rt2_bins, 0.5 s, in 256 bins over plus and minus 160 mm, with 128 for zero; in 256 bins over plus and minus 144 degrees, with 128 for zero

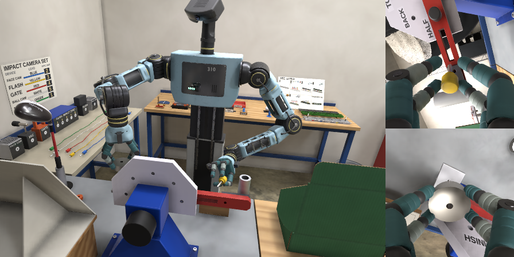R 562 -178 1082, 0 0 -100, -50 86 0, 35, tips 19 -26 130, 19 26 130, -19 27 131, -19 -27 131. L 438 136 993, 99 -16 3, 8 34 -94, 19, tips 18 18 131, 19 -17 131, -19 -18 132, -19 19 131. Base. Camera 1203 191 1513, -90 -19 -39, -22 97 4

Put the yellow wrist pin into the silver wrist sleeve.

0 128 128 128 128 128 128 209 128 128 128 128 128 128 128 128 128 128 128 128 134 133 131 117 130 135 212 128 128 128 128 128 128 128 128 128 128 127 127 128 128 128
